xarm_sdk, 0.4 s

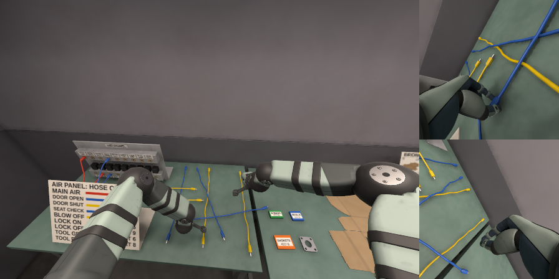R 572 -121 1025, 5 -13 -99, 98 18 3, 0, tips 12 36 104, 14 44 105, 6 38 53, -8 36 47. L 487 161 833, 0 15 -99, -99 -12 -2, 6, tips 12 -26 105, 13 -50 105, 6 -38 55, -8 -35 49. Base. Camera 144 9 1594, 81 9 -58, 11 -99 0
right.set_servo_cartesian([571.9, -120.9, 1024.8, 178.3, 8.1, 100.0])
right.set_gripper_position(0)
right.move_thumb(12.3, 36.0, 103.9)
right.move_index(14.4, 43.7, 105.4)
right.move_middle(5.5, 37.8, 53.0)
right.move_ring(-8.3, 35.8, 47.0)
left.set_servo_cartesian([486.6, 160.7, 833.3, -179.1, 8.4, -83.0])
left.set_gripper_position(62)
left.move_thumb(12.1, -25.5, 104.9)
left.move_index(13.2, -50.5, 105.3)
left.move_middle(5.8, -37.5, 55.4)
left.move_ring(-8.3, -35.1, 49.3)
base.move(0.0, 0.0, 0.0)

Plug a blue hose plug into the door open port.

right.set_servo_cartesian([571.8, -121.0, 1024.8, 178.3, 8.1, 100.0])
right.set_gripper_position(3)
right.move_thumb(13.5, 44.4, 100.4)
right.move_index(15.8, 34.5, 101.6)
right.move_middle(5.5, 37.8, 52.9)
right.move_ring(-8.3, 35.9, 46.9)
left.set_servo_cartesian([486.5, 160.7, 833.2, -179.1, 8.4, -83.0])
left.set_gripper_position(139)
left.move_thumb(12.1, -20.4, 104.9)
left.move_index(12.2, -54.6, 105.4)
left.move_middle(5.8, -37.5, 55.3)
left.move_ring(-8.3, -35.1, 49.2)
base.move(-0.1, -0.1, 0.0)
